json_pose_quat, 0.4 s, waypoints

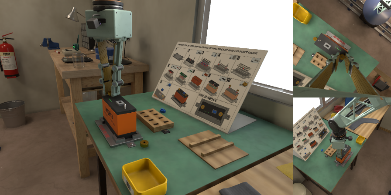R 819 -130 131, 0 0 -100, -47 88 0, 23. Camera 620 -735 325, 46 82 -34, 88 -48 2
{"arm": {"position": [0.819, -0.130, 0.131], "rotation": [0.001, 0.243, -0.970, 0.001], "gripper": 0.023}}

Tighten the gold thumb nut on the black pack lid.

{"arm": {"position": [0.818, -0.130, 0.132], "rotation": [0.002, -0.025, -1.000, 0.001], "gripper": 0.018}}
